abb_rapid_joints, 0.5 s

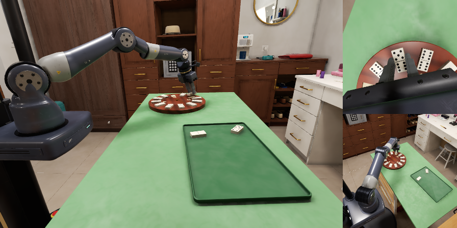R joints -44 76 22 -4 63 1, 610 506 53, 27 18 -95, 69 -72 6, 26. Torso joints 505. Base. Camera 583 -564 316, -9 93 -35, 100 8 -4
MoveAbsJ [-43.5,76.5,21.9,-3.6,63.2,0.5], vmax, fine, tool0;
g_MoveTo 25.9;
Set_torso [505.0];
Set_base [0.0,0.0,0.0];

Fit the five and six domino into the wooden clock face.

MoveAbsJ [-43.4,77.5,21.6,-2.5,63.5,0.6], vmax, fine, tool0;
g_MoveTo 16.1;
Set_base [0.0,-0.1,0.0];
